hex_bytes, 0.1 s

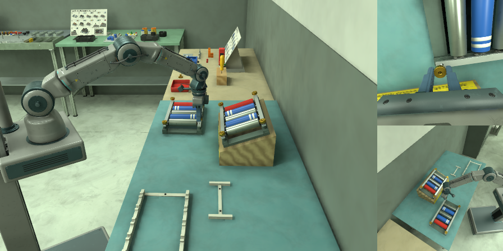R 31 699 1439, 0 100 -1, 16 1 99, 24. Base. Camera 1637, -1 46 89, 100 3 0

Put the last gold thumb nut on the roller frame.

800800800800800800FF3800800800
